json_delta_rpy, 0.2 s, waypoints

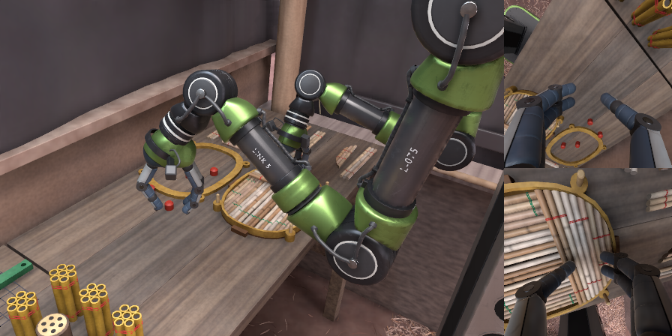R 392 -174 51, -2 -19 -98, -23 -95 19, 36, tips 0 -27 146, 12 26 146, -12 26 146. L 493 223 168, 0 0 -100, 87 50 0, 36, tips 0 27 145, 12 -26 147, -12 -26 146. Base. Camera 91 787 675, 34 -78 -53, -90 -43 5

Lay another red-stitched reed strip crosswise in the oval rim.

{"right": {"position": {"x": -18.9, "y": -54.7, "z": 8.9}, "rotation": {"roll": 2.9, "pitch": -2.7, "yaw": -18.6}, "grip": 0.29, "thumb": {"thumb_x": 0.0, "thumb_y": -0.1, "thumb_z": 0.4}, "index": {"index_x": 0.0, "index_y": 1.0, "index_z": 0.0}, "middle": {"middle_x": 0.0, "middle_y": -0.3, "middle_z": 0.0}}, "left": {"position": {"x": 0.1, "y": -0.5, "z": 0.5}, "rotation": {"roll": -0.1, "pitch": -0.2, "yaw": -0.2}, "thumb": {"thumb_x": 0.0, "thumb_y": -0.6, "thumb_z": 0.1}, "index": {"index_x": 0.0, "index_y": 0.3, "index_z": 0.0}, "middle": {"middle_x": 0.0, "middle_y": -0.8, "middle_z": 0.1}}, "base": {"forward": 0.0, "left": 0.2, "turn_left": 0.0}}
